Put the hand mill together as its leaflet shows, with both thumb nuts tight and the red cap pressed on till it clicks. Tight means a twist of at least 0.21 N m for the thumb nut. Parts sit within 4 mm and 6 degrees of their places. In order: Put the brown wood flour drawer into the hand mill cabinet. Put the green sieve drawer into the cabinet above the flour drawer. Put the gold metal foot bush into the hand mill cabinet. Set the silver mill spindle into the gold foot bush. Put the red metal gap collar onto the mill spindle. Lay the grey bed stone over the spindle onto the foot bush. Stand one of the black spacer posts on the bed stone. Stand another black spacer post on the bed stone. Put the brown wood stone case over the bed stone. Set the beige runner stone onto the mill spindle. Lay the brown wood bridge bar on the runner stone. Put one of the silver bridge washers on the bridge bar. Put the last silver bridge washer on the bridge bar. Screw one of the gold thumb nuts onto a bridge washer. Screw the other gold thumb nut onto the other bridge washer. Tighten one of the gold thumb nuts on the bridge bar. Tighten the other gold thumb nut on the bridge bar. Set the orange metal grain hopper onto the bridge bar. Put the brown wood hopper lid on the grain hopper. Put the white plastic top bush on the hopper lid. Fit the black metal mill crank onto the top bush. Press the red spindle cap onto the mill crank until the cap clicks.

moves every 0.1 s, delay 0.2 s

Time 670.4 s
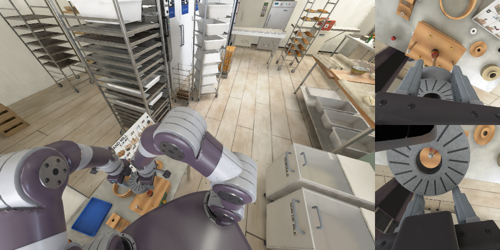C547 R455661306497600500505500600052e495547291 L424660308505600500507500600050e434547268

R489527500 L507529500
R489527501 L507529500
R489527501 L508529500
R489527500 L508529499
R489528500 L508530499
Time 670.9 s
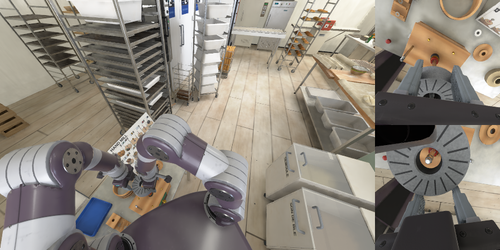C547 R455677306497600500505501600052e484558295 L424676308505600500507500600051e431558279

R489528500 L508530499
R488527501 L508529500
R488526501 L507528500
R487522501 L507524500
R487516501 L508518499
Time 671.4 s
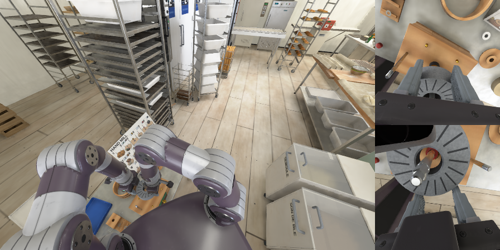C547 R455694306497600499505501600052e476571298 L424694307505600500507500600051e428571288

R487506501 L508508499
hold
L507497500
hold
hold
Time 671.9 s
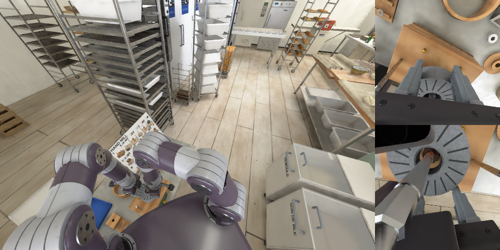C547 R455701306497600499505501600052e473576299 L425701307504600500507499600051e428576290

hold
R485496501 L506498500
R485497501 L506499500
R485498501 L506500500
R485498501 L507501500
R485499501 L507502500
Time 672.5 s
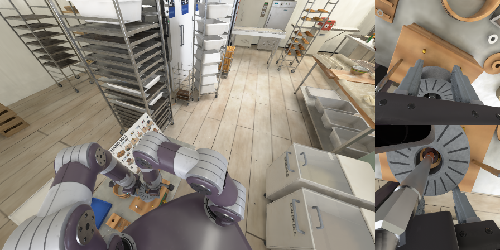C547 R455702306497600499505501600052e473577299 L424701307504600500507499600051e427577290

R485500502 L507502500
R485501502 L507503500
R486501501 L507503500
R486500501 L507503500
R485500502 L507503500
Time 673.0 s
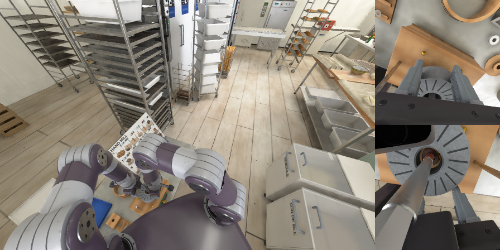C547 R455705306497600499505501600052e472580299 L424704307504600500508499600051e427579291

R485501502 L507503500
R485501502 L507503500
R485500502 L508503500
R486500502 L508503500
R485500502 L507503500
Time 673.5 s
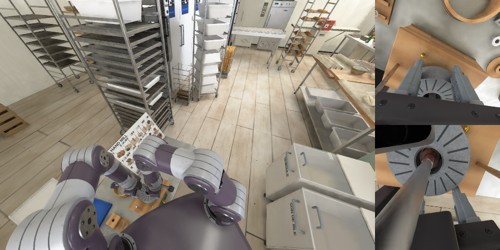C547 R455708305497600499505501600052e471583300 L424707307504600500507499600051e427582292

R485501502 L507503500
R485501502 L507503500
R485501502 L508503500
R485500502 L508503500
R485500502 L507503500
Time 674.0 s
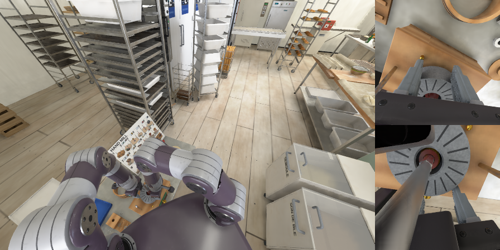C547 R455711305497600499505501600052e471585300 L424710307504600500507499600051e427585292

R485500502 L507503500
R485501502 L508502500
R501499500500500500500 L501499500500500500500
hold
hold
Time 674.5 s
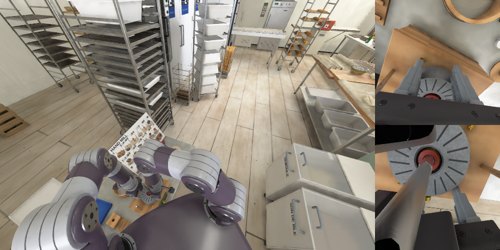C547 R455712306496600500505500600052e470587301 L424713308504600500508499600051e426587293

hold
hold
hold
R511495499 L491495500
R521490498 L482490501
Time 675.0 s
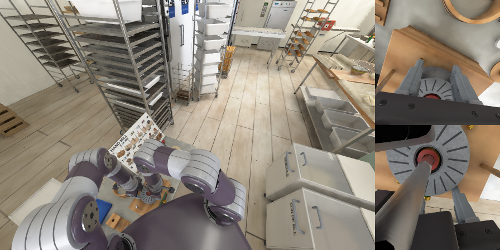C547 R455712306497600500505500600050e470587300 L424712307504600500508499600050e426587293

R519479498 L484480501
R513470500 L490473500
R513472504 L491477502500498501500
R517479509 L488486506500496501500
R530481519 L478496513499493500500
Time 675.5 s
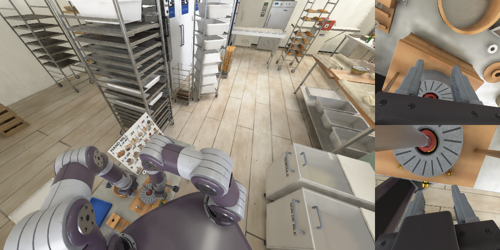C547 R462703306496600500505500600050e479576300 L417704308504600501507499600050e421579290

R543480528500500499500 L467502520499490500500
R552479534 L456506527499484501500
R556478536500500498500 L449507531499480502500
R557477536 L446506533500477502500
R557477535501500497500 L446505532500476502486
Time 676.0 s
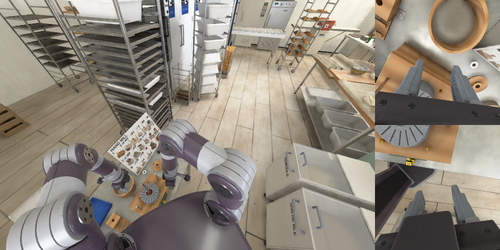C547 R478693317496600500505501600050e494568306 L403703316504600500491500600050e414582293

R556477535 L445506531500477502500
R557478535 L445508531500478503500
R555478533500501497500 L450510528500481503500
R551480529 L460511523501486502500
R540484523 L474513516501492501500
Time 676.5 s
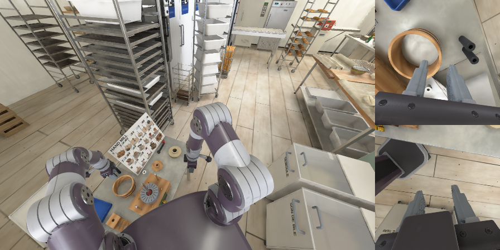C547 R506681336497600500505500600050e517558313 L374707333502600499451502587036e400597297

R529488516 L486513509501496501500
R516493508 L494508504
hold
R502499500 L501500500
L501500500
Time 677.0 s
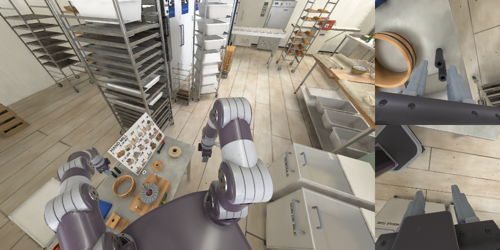C547 R524673347499600500505500600050e528555314 L360714341501600500439501579036e395613298

hold
L501501500
L501511502
L502522503500500501500
L502526503
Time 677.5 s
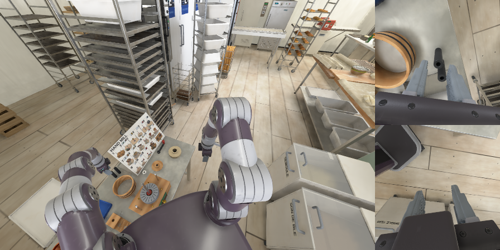C547 R524673347499600500506500600050e527555314 L361714341501600500439500580036e395614298

L501522501
L501513499
hold
hold
L501499499500500500464
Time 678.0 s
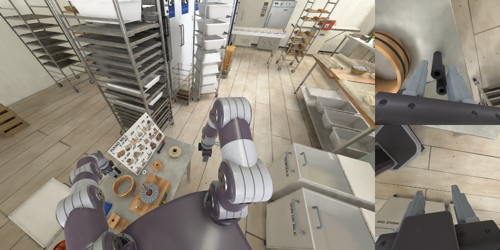C547 R525673347499600500506500600050e528555314 L361725342500600500439500580036e396626299

hold
hold
hold
hold
hold
hold
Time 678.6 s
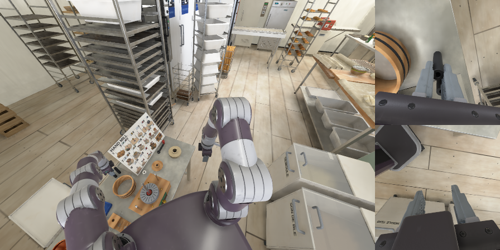C547 R524673347499600500506500600050e527555314 L361725342500600500439500580019e396627299

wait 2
L501499500
hold
L501499499
hold
L501496499
L502483499
L505468500500501500500
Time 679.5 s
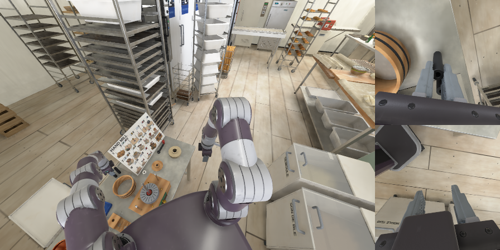C547 R524673347499600500506500600050e527555314 L361725342500600500439500580019e396626299

L514458498500502500500
L526455495500503500500
L540457492499504499500
L550460490499504499500
L555464489499505499500
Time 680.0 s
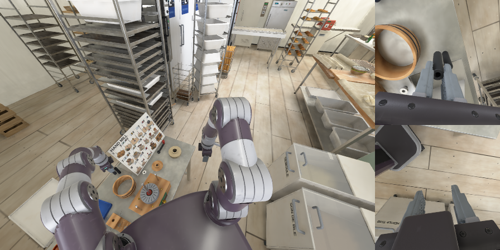C547 R525673347499600500506500600050e528555314 L371706341499600501443499582019e401600299

L557466489499505499500
L557467490499505499500
L557468490499506499500
L558468490499506499500
L558468489499505499500
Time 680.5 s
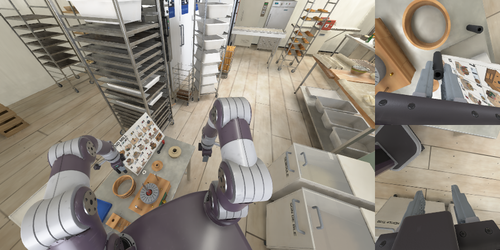C547 R524673347499600500506500600050e527555314 L400688336499600501451499587019e418576296

L557468488499505498500
L557468488499505498500
L556469488500505499500
L554471488500504499500
L547477490499503499500
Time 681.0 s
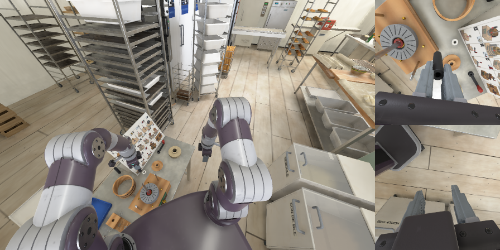C547 R524673348499600500506500600050e527555314 L427673332499600500458499591019e433563290

L538484493499503499500
L526497496
L515508496
L506509497
hold
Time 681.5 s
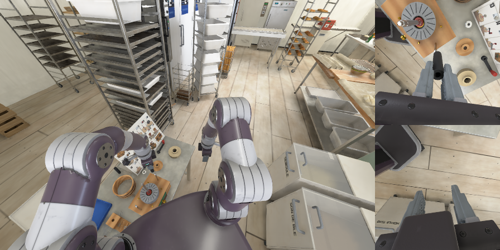C547 R524673348499600500506500600050e527555314 L447667328499600500462500593019e445556284

hold
hold
hold
L500499499
hold
L501500499
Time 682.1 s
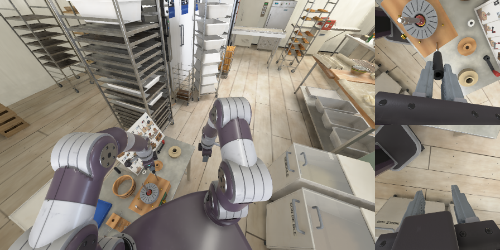C547 R524673348499600500506500600050e527555314 L448668328500600500462500593019e445556284

L501502499
L501503498
L501504498
L501505498
L500505499
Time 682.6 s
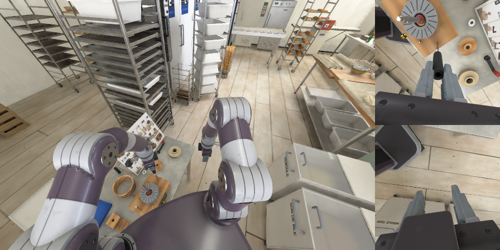C547 R524673348499600500506500600050e527555314 L448669328500600500462500593019e446557285

L500504499
L500504498
L500504498
L500504499
L500504499
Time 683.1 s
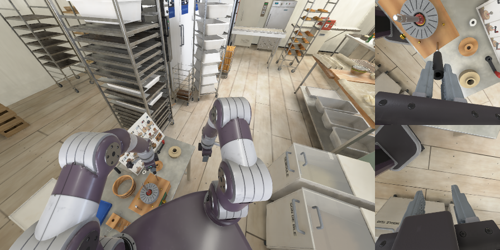C547 R524673348499600500506500600050e527555314 L448672328500600500462500593019e446559286

L499504499
L500505498
L500504498
hold
L500500499
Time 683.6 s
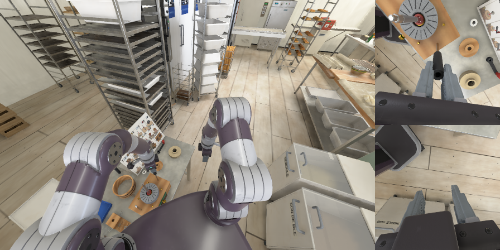C547 R524673348499600500506500600050e527555314 L448675328500600500462500593019e446561288

hold
hold
L500514499
L501529499
L501538499
L501540500
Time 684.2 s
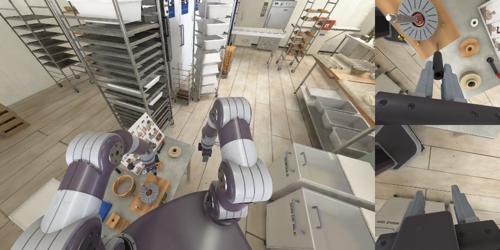C547 R524673348499600500506500600050e527555315 L448680328500600500462500593019e446565292

L501539500
L501535500
L501524500
L501514500
L501506500
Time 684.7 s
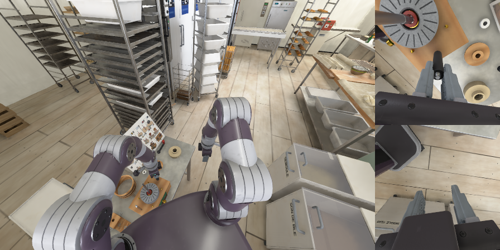C547 R524673348499600500506500600050e527555314 L449700328500600500462500593019e447579300

hold
hold
hold
L500499499
hold
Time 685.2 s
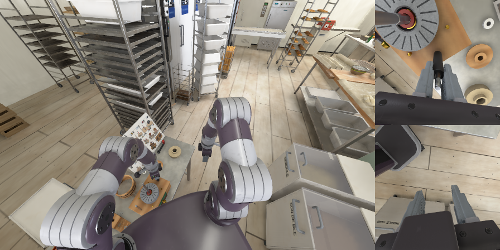C547 R524673348499600500506500600050e527555315 L448702328500600500462500593019e447581301

hold
hold
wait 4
L500499499500500500517
hold
hold
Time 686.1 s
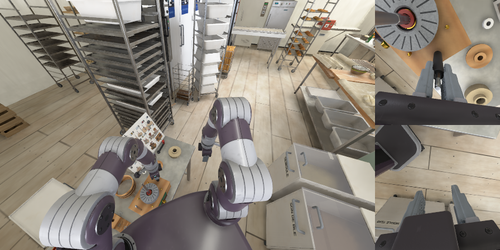C547 R524673348499600500506500600050e527555314 L448702328500600500462500593019e447580300

hold
hold
L500490498
L500476498
L501466498
L500464498500499500500
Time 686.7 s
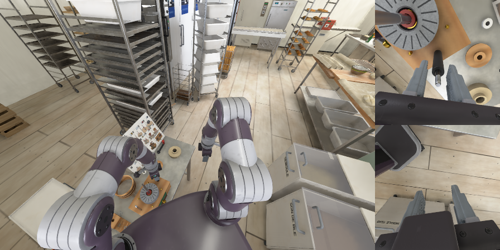C547 R524674347499600500506500600050e527555314 L448697327500600500462500593036e447576298

L493473500501498499500
L483486504501496499500
L468496509501494499500
L451501513503491498500
L439503515504487498500
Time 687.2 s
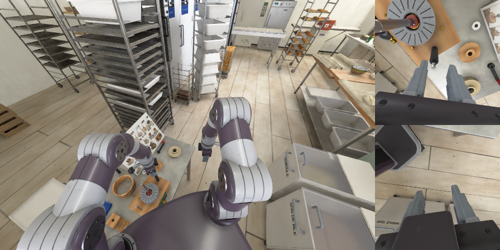C547 R524673348499600500506500600050e527555315 L441686330501600502457499590036e441568294

L434502516505485498500
L432501515506484497500
L431501515506482496500
L432501515506482496500
L433501516506482496500
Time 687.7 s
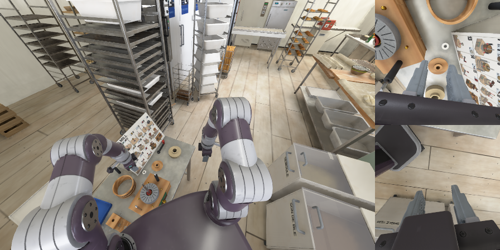C547 R524673348499600500506500600050e527555314 L408687338506599511434496575036e420574294

L435505516506482496500
L436510515505483495500
L444517514505485495500
L453524512504488496500
L467532509503490497500
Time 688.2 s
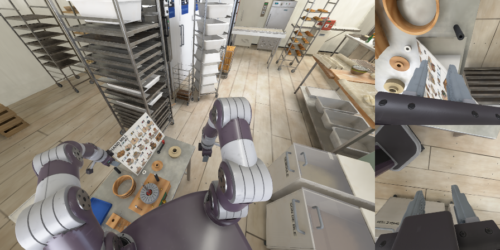C547 R524673348499600500506500600050e527555314 L374692347511597523414498551036e399589294

L481540506503491498500
L493539503503493499500
L499533501502495500500
L501520500
L501508499501499500500
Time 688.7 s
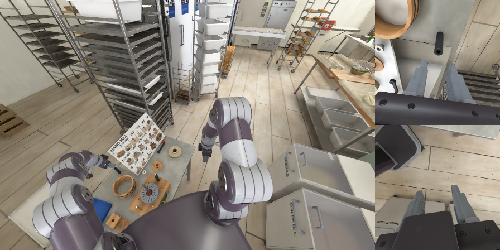C547 R525673347499600500506500600050e528555314 L365711350512595528408501539036e393610295

L501501499
hold
hold
hold
L501510499
L502521498
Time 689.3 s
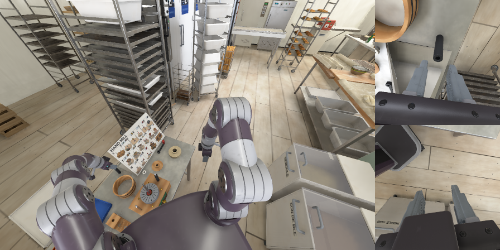C547 R524673347499600500506500600050e527555314 L365713350512595528408500538036e393612295

L502525497
L501521498
L501512499
hold
hold
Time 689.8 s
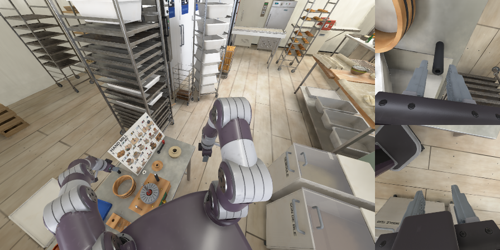C547 R525673347499600500506500600050e528555314 L365723349513595528408501539036e393622295

L501499499500500501464
hold
hold
hold
hold
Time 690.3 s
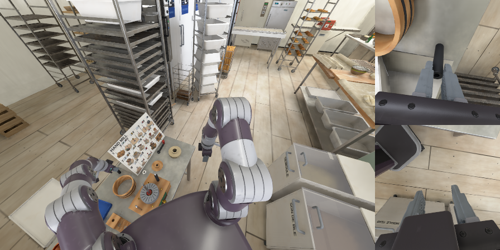C547 R524673347499600500506500600050e527555314 L365724350512595528408500538019e393622295

hold
L501484497500502500500
L503468495500504500500
L511458489500509500500
L521457481500514499500
L531458472500518499500
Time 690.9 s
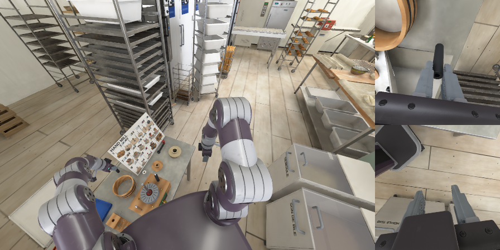C547 R525673347499600500506500600050e528555314 L367713347513595528410499544019e393610294

L538463465499521499500
L542466460499524499500
L543468458499526499500
L544468458499527499500
L544468458499528499500
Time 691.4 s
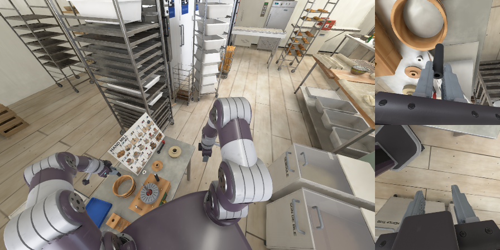C547 R524673347499600500506500600050e527555314 L386694330522595522434498575019e401584286

L545468457499528499500
L545468456498527499500
L544469456498526499500
L543469456499526499500
L542469457499524499500
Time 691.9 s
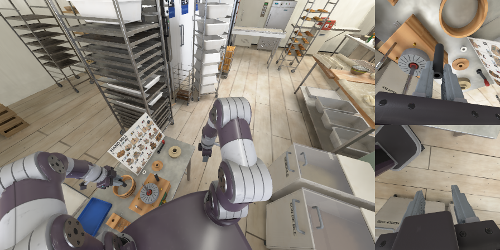C547 R524673348499600500506500600050e527555314 L406679310528595510472499596019e412568277

L540471458499521499500
L535476463499517499500
L529483469499512498500
L519496479499507498500
L510508488499504499500
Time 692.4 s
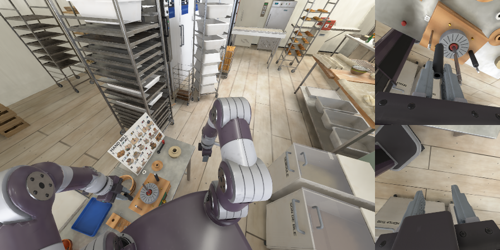C547 R524673348499600500506500600050e527555315 L427664289530595498510499600019e430551259

L504508495
L501503498
hold
hold
hold
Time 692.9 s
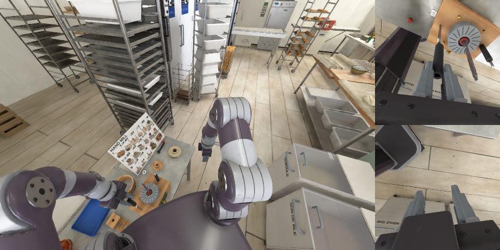C547 R524673348499600500506500600050e527555314 L430667285531595496513500599019e431552259

L500500499
L500501499499500501500
L500503499e497500506
Re500499501 L501504498e496499508
Re500500499 L501504498e495500508
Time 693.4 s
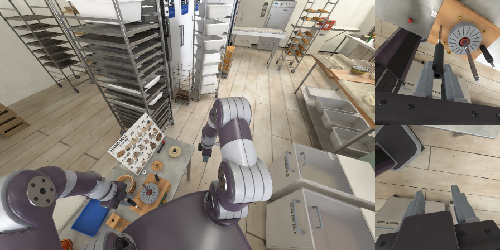C547 R524674348499600500506500600050e527555315 L430668285530595495513501599019e430552260

Re500501497 L500504499e496501507
Re500501497 L500504499e496502507
Re500501498 L500505499e496502507
L500505499
L500505499
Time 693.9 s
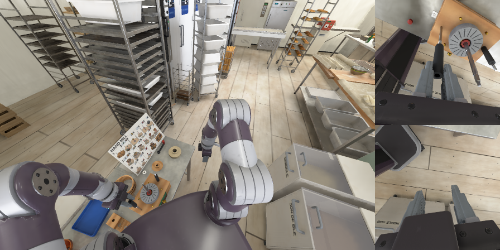C547 R524674348499600500506500600050e527556314 L430671285530595495513501599019e428553264

L500505499
L501504499
L501503499
L500501499
hold
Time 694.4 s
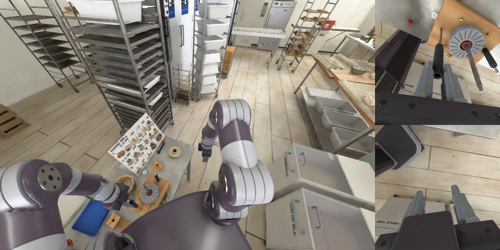C547 R524674348499600500506500600050e527556314 L430674285530595495513501599019e427555265

hold
L500515500
L500531500
L500540499e486531524
Re500499503 L500541499e489534519
L501539498
